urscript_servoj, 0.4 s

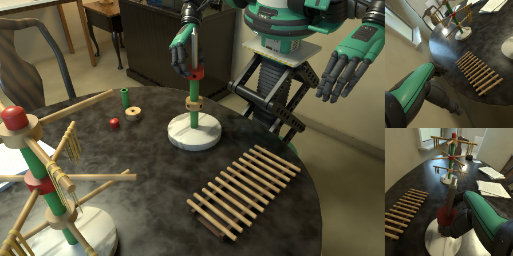R joints 112 31 -102 108 62 -48 98, 528 74 251, -1 50 -87, 100 6 3, 55, tips 14 9 124, 24 78 126, 6 79 126, -10 43 56, -22 42 51. L joints 64 113 -44 119 100 -60 13, 411 444 313, 0 0 -100, -100 0 0, 96, tips 15 12 123, 21 -106 124, 4 -106 125, -13 -107 122, -28 -104 102. Torso joints 229. Base. Camera 1019 674 627, -50 -61 -61, -78 63 0
servoj([1.9564, 0.5477, -1.7809, 1.8766, 1.0880, -0.8383, 1.7088]) # right
rq_move(110) # right
set_thumb([0.014, 0.009, 0.124]) # right
set_index([0.024, 0.078, 0.126]) # right
set_middle([0.006, 0.079, 0.126]) # right
set_ring([-0.010, 0.043, 0.056]) # right
set_little([-0.022, 0.042, 0.051]) # right
servoj([1.1241, 1.9760, -0.7641, 2.0714, 1.7476, -1.0516, 0.2355]) # left
rq_move(0) # left
set_thumb([0.015, 0.012, 0.123]) # left
set_index([0.021, -0.106, 0.124]) # left
set_middle([0.004, -0.106, 0.125]) # left
set_ring([-0.013, -0.107, 0.122]) # left
set_little([-0.028, -0.104, 0.102]) # left
set_torso([0.229])
set_base([0.000, 0.000, 0.0000])

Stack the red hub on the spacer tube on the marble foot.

servoj([1.9567, 0.5477, -1.7810, 1.8761, 1.0895, -0.8383, 1.7071]) # right
rq_move(62) # right
set_thumb([0.014, 0.000, 0.124]) # right
set_index([0.024, 0.090, 0.126]) # right
set_middle([0.006, 0.090, 0.125]) # right
set_ring([-0.010, 0.042, 0.059]) # right
set_little([-0.022, 0.041, 0.054]) # right
set_base([0.000, 0.000, 0.0001])
